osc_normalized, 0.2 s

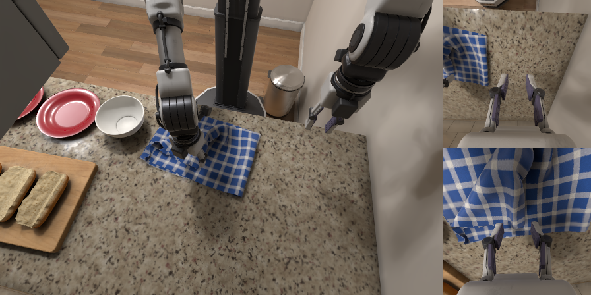R 686 8 52, 0 2 -100, 24 97 2, 53. L 600 311 204, 0 0 -100, 0 100 0, 35. Camera 925 139 632, -45 -8 -89, -21 98 1

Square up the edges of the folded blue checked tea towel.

[0.005, -0.002, -0.094, -0.005, 0.000, 0.000, -0.10, 0.000, 0.000, 0.000, 0.000, 0.000, 0.000, 0.27]
